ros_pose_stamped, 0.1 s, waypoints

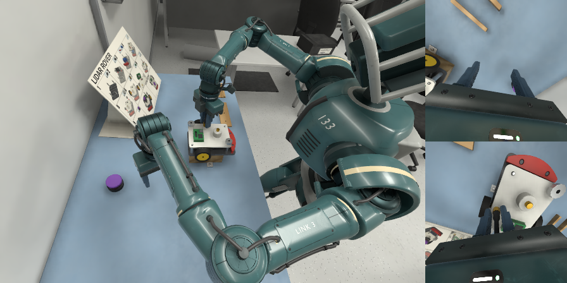R 431 -87 128, 0 1 -100, -74 67 1, 21. L 521 174 123, 0 0 -100, 76 66 0, 70. Base. Camera 382 477 675, 1 -66 -75, -98 -15 12
right_pose: {position: {x: 0.4310, y: -0.0867, z: 0.1277}, orientation: {x: 0.407, y: -0.913, z: -0.003, w: 0.000}}
right_gripper: {position: 0.0207}
left_pose: {position: {x: 0.5213, y: 0.1738, z: 0.1230}, orientation: {x: 0.415, y: 0.910, z: 0.002, w: 0.000}}
left_gripper: {position: 0.0697}
base: {forward: 0.0000, left: 0.0000, turn_left: 0.000}

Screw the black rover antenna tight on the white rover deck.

right_pose: {position: {x: 0.4307, y: -0.0863, z: 0.1270}, orientation: {x: 0.415, y: -0.910, z: -0.003, w: 0.000}}
left_pose: {position: {x: 0.5206, y: 0.1731, z: 0.1222}, orientation: {x: 0.415, y: 0.910, z: 0.002, w: 0.000}}
base: {forward: -0.0004, left: 0.0003, turn_left: 0.000}
